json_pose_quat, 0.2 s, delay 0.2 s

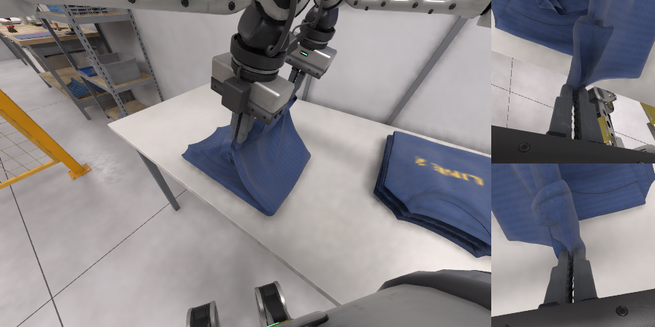R 530 -251 216, 24 9 -97, 73 64 24, 4. L 374 -71 217, 18 16 -97, -74 -62 -24, 5. Base. Head -14 46. Camera 118 -20 404, 68 -17 -72, -25 -97 0
{"right": {"position": [0.530, -0.251, 0.216], "rotation": [0.091, 0.414, 0.901, 0.093], "gripper": 0.004}, "left": {"position": [0.374, -0.071, 0.217], "rotation": [0.112, -0.900, 0.418, -0.051], "gripper": 0.005}, "base": [0.000, 0.000, 0.000], "head": [-0.248, 0.800]}

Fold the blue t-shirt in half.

{"right": {"position": [0.513, -0.284, 0.216], "rotation": [0.094, 0.443, 0.887, 0.090], "gripper": 0.000}, "left": {"position": [0.369, -0.095, 0.217], "rotation": [0.110, -0.886, 0.448, -0.054], "gripper": 0.000}, "base": [0.000, 0.000, 0.054], "head": [-0.248, 0.797]}
